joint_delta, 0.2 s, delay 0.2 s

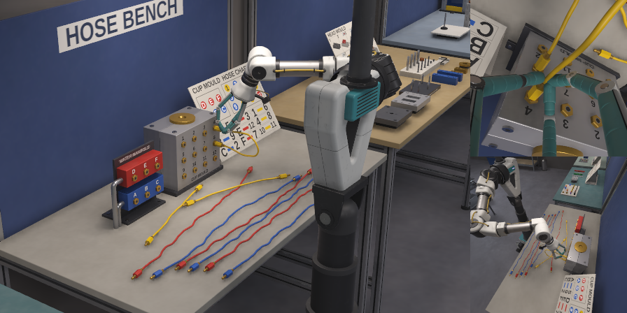R joints 60 64 -66 100 70 -64 -58, 661 -388 178, 40 14 -90, -7 99 12, 0, tips 0 -12 198, 1 2 199, -3 3 195. Torso joints 501. Base. Camera -832 1564 1159, 54 -74 -40, -80 -60 0

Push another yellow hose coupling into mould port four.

R492511503515492515505576t500542478i448469459m541475471 B500500501
